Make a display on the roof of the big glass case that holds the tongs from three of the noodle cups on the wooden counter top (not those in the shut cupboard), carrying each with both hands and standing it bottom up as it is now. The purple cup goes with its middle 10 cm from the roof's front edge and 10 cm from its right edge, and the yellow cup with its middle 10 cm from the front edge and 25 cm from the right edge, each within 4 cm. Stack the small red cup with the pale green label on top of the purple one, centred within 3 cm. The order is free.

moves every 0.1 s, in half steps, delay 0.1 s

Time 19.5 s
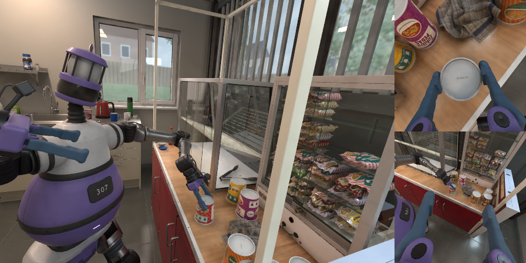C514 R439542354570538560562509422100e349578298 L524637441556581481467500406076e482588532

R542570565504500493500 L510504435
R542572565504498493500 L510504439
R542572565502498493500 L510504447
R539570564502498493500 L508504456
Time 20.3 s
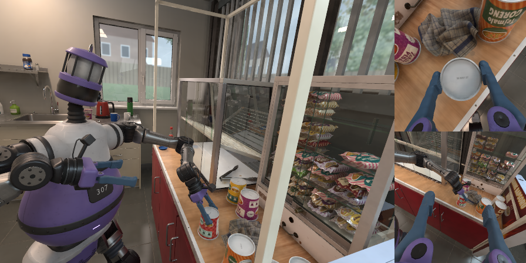C514 R454570380572528563564507423100e359592300 L527637420556581480467500406076e488590511

R508514512 L500500500500500500500
R501504504
hold
hold
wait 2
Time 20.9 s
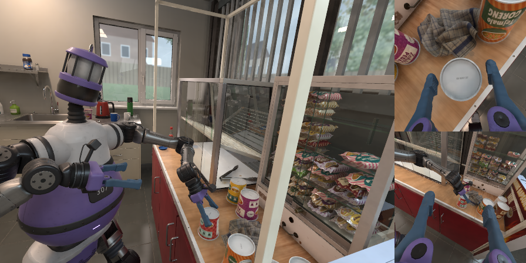C514 R456573382573527563564507423100e361594301 L527637420556581480467500406100e488590511

R507512510 L492490502
R515524523501500498500 L485478506
R520536534503498495500 L479468508500498500500
R524544541503498495500 L476462509499494498500
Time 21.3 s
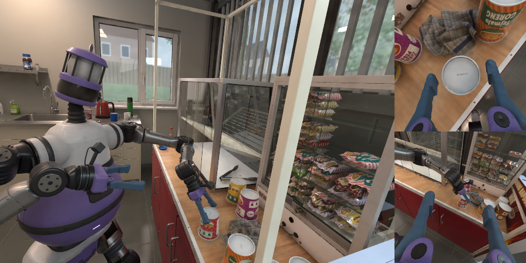C514 R458576386573526563564506424100e364597302 L525633421556581481467500406100e489589512

R528552548503500495500 L480462512500486492500
R532558553502500493500 L488468518501478487500
R534560553502500493500e536556538 L496470528502474485500
R532560553503500495500e531556541 L505468540501472483500
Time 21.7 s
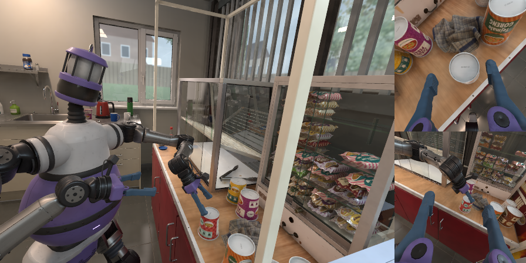C514 R465588397573521565565505424100e372608308 L521626425563577488479502402100e489587512

R531560556503498495500 L516470556501472481500
R533560557503498495500 L524472568501472481500
R534562555503500495500 L535476577501472483500
R534560555502500493500 L543482585502472485500
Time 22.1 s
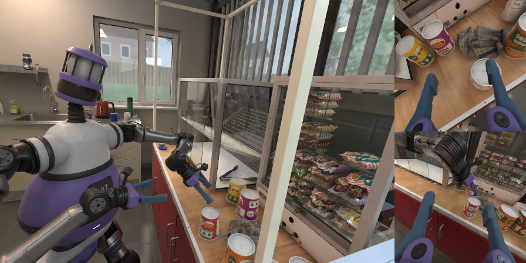C514 R472602410573517566566504425100e378621319 L525619438574567503501503400100e489585515

R532560555502500493500 L546488589500474485500
R532560555503500495500 L548492586500478485500
R532560553505498495500 L551498585501480487500
R532560553504498493500e518528549 L555502582501480487500
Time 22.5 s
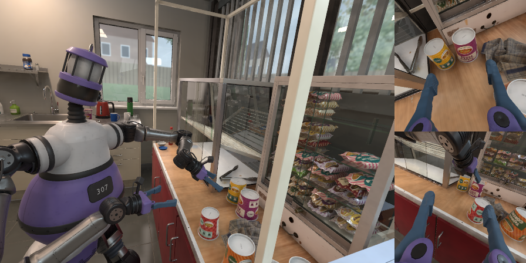C514 R480615422574511567567502426100e382632332 L536616457579558518520502402100e486584526

R532560555502500493500e517526551 L557508577501480487500
R532558553503500495500e513530561 L556512573501482489500
R528550546503500495500 L549516561500488494500
R523542537501500496500 L542518546501494496500
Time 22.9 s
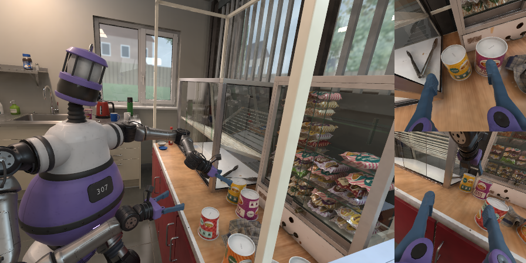C514 R487629434573506568568501426100e386638344 L548618475581551529534500406100e482584535

R518532526501500496500e509510531 L535514534
R512522520e505508524 L524512524
R505512511e503504512 L512508513
Re501500504 L503502503
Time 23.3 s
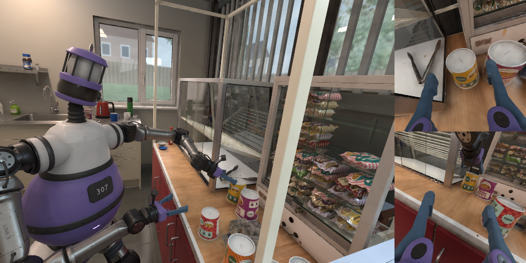C514 R490635440573504568568500426100e388641351 L555621482581550531536500407100e480584538

hold
hold
L512508505
L526516509
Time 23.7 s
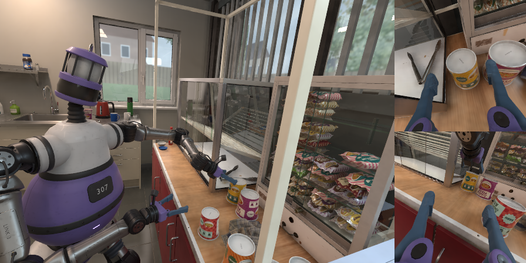C514 R490635440574504568568500426100e388641352 L555622482581550531535500407100e480584538

L534522511
L539524514
L541524513
L537522512
